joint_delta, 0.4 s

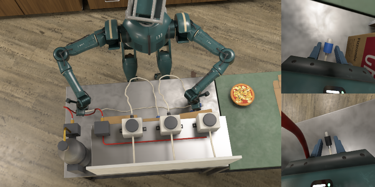R joints 98 72 -114 99 -109 85 -57, 423 -489 19, -3 -37 -93, -100 7 0, 37. L joints 97 44 -113 101 79 -89 145, 464 288 21, 2 37 -93, 100 -5 0, 44. Torso joints 315. Base. Camera 1005 -98 1804, -35 1 -94, 10 100 -2

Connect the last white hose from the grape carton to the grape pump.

R495498499499497494503501 L495499499499496503501500 B500500500
